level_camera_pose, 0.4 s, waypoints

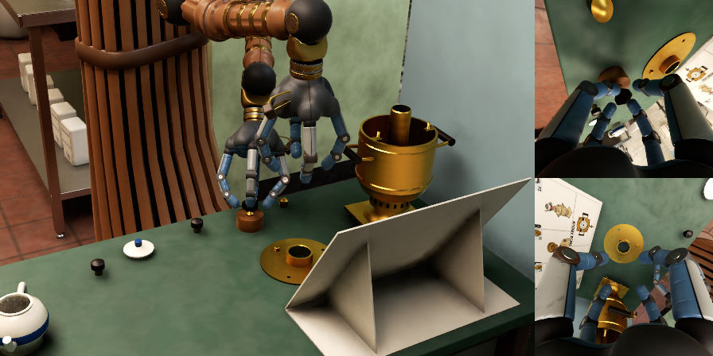R 83 667 1276, 0 100 0, -14 0 99, 79, tips 0 -49 178, 49 0 179, 0 49 179, -49 0 179. L -14 847 1426, -4 76 -64, 100 0 -6, 50, tips 0 35 179, 22 0 179, 0 -35 179, -23 0 179. Base. Camera 908, 1 48 88, 100 -3 0
R521667569500600500486500599079t500500500i500500500m500500500r500500500 L497712607496576436600500494050t500500500i500500500m500500500r500500500 B500500500

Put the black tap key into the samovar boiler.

R521667569500600500487500599080m500501500 L496712607497577436600500495050
